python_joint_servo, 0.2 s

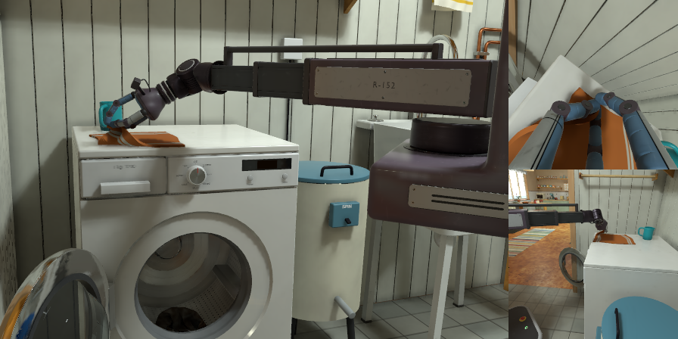R joints 18 128 128 51 -58 5, 887 -98 903, 71 46 -53, 66 -70 27, 3, tips 0 3 140, 10 6 148, -10 10 149. Torso joints 554. Camera -2 979 1052, 40 -90 -19, -91 -41 3
arm.servo_j([0.309, 0.128, 0.128, 0.892, -1.004, 0.084])
arm.gripper.move(0.003)
arm.move_thumb(0.000, 0.003, 0.140)
arm.move_index(0.010, 0.006, 0.148)
arm.move_middle(-0.010, 0.010, 0.149)
torso.move(0.554)

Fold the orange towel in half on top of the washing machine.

arm.servo_j([0.337, 0.139, 0.139, 0.891, -1.051, 0.295])
arm.gripper.move(0.000)
arm.move_thumb(0.000, 0.008, 0.135)
arm.move_index(0.007, 0.004, 0.146)
arm.move_middle(-0.007, 0.004, 0.146)
